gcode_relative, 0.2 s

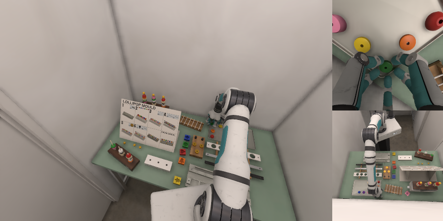R 650 -286 26, 1 2 -100, 54 84 2, 33, tips 0 -26 147, 25 -8 146, 14 16 145, -15 22 147, -24 -8 146. Base. Camera 23 174 878, 69 -10 -72, -14 -99 0

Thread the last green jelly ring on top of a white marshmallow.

G91 G1 X0.8 Y-1.8 Z0.1 A0.0 B0.0 C0.0 S35.2
M100 (middle) 0.9 3.9 1.8
M100 (ring) 0.3 -1.7 -0.2
